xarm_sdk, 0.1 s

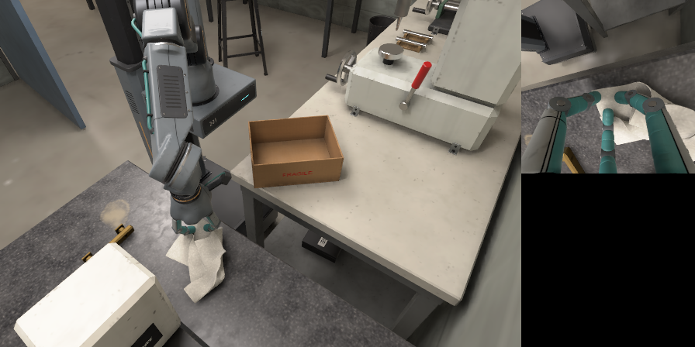R 464 -397 117, -12 12 -99, 69 -70 -17, 24, tips 0 -20 146, 17 10 146, -17 10 147. Camera 866 -655 771, -43 53 -73, 80 60 -3
arm.set_servo_cartesian([463.9, -396.8, 117.3, -170.4, 0.1, 44.5])
arm.set_gripper_position(141)
arm.move_thumb(0.0, -20.4, 146.2)
arm.move_index(16.8, 9.9, 146.3)
arm.move_middle(-16.8, 9.6, 146.5)

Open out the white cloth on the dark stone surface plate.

arm.set_servo_cartesian([461.1, -390.9, 116.9, -170.4, -0.1, 39.1])
arm.set_gripper_position(142)
arm.move_thumb(0.0, -19.9, 146.4)
arm.move_index(16.7, 10.1, 146.5)
arm.move_middle(-18.1, 10.1, 146.8)
